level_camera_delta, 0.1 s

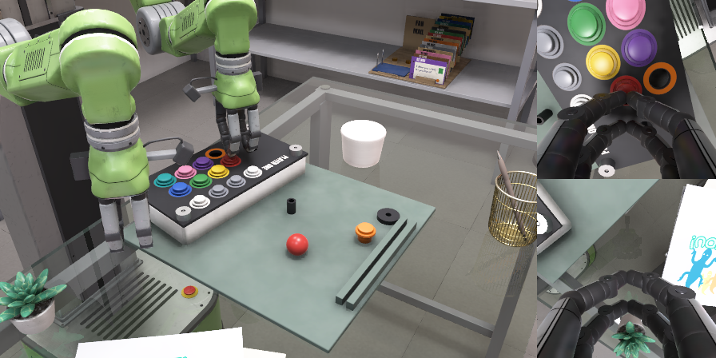R -192 438 530, -3 100 0, 24 1 -97, 0, tips 18 -5 147, 18 6 147, -18 6 146, -18 -4 146. L -66 469 827, 0 100 0, -40 0 92, 0, tips 18 6 147, 18 -7 147, -18 -6 147, -18 7 147. Base. Camera 551, -1 55 84, 100 2 0

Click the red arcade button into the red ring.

R500500500t500510495i500485493m500487494r500513494 L500505500500500500501t500490495i500514493m500515493r500485493 B500500500
